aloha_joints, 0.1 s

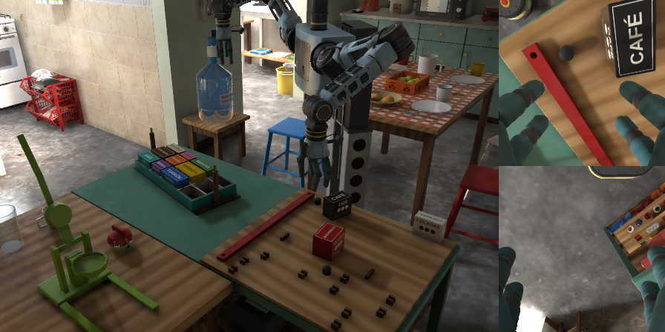R joints -14 129 30 118 -52 82 130, 385 -260 305, 0 0 -100, 0 100 0, 112, tips 19 -66 131, 19 66 131, -19 66 131, -19 -66 131. L joints 43 127 -73 115 -73 59 89, 234 556 120, 1 0 -100, -20 98 0, 65, tips 19 40 131, 19 -41 131, -19 -40 131, -19 40 131. Torso joints 732. Base. Camera 633 1722 779, -15 -88 -45, -98 18 -2
[0.750, 2.214, -1.280, 2.003, -1.276, 1.022, 1.548, 0.58, 0.019, 0.040, 0.131, 0.019, -0.041, 0.131, -0.019, -0.040, 0.131, -0.019, 0.040, 0.131, -0.245, 2.247, 0.518, 2.063, -0.901, 1.427, 2.276, 1.00, 0.019, -0.066, 0.131, 0.019, 0.066, 0.131, -0.019, 0.066, 0.131, -0.019, -0.066, 0.131, 0.732, 0.000, 0.000, 0.000]

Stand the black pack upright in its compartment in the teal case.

[0.785, 2.296, -1.406, 1.942, -1.213, 0.993, 1.516, 0.58, 0.019, 0.040, 0.131, 0.019, -0.041, 0.131, -0.019, -0.040, 0.131, -0.019, 0.040, 0.131, -0.246, 2.249, 0.519, 2.061, -0.900, 1.428, 2.275, 1.00, 0.019, -0.066, 0.131, 0.019, 0.066, 0.131, -0.019, 0.066, 0.131, -0.019, -0.066, 0.131, 0.732, 0.000, 0.000, 0.000]
